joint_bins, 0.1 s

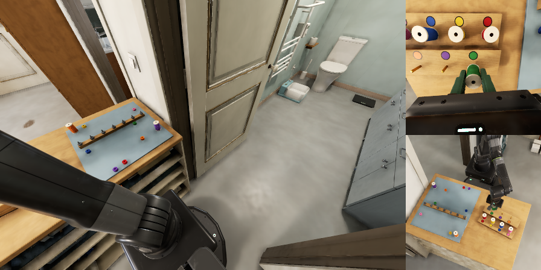R joints -38 33 79 0 69 41, 501 260 105, 0 0 -100, -5 -100 0, 29. Torso joints 396. Base. Head -45 48. Camera -113 -54 576, 47 -47 -74, -71 -71 0

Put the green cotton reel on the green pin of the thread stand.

128 129 129 128 126 128 1 128 128 128 128 128 128
